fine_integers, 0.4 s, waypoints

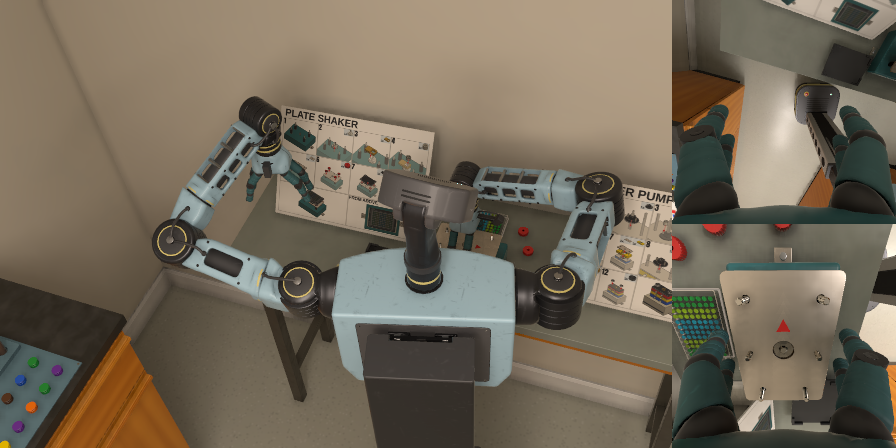R 447 -63 88, 0 0 -100, -97 26 0, 112, tips 18 -66 131, 19 66 131, -19 66 131, -19 -66 131. L 379 347 344, 0 0 -100, 0 -100 0, 112, tips 19 66 131, 19 -66 131, -19 -66 131, -19 66 131. Base. Camera -830 -96 1638, 64 17 -75, 12 -98 -12
44669,-6277,8815,19145,-24863,30,11170,1832,-6609,13129,1857,6567,13109,-1857,6580,13095,-1857,-6624,13099,37889,34732,34450,31404,4,-27,11170,1856,6611,13104,1857,-6612,13102,-1857,-6612,13102,-1857,6614,13101,0,0,0

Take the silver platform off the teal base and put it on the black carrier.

44676,-6275,8834,19148,-24865,34,8544,1835,-5206,13268,1857,4736,13344,-1857,4714,13338,-1857,-4818,13354,37887,34744,34445,31414,16,-5,11170,1856,6611,13104,1857,-6612,13102,-1857,-6612,13102,-1857,6614,13101,3,1,-1
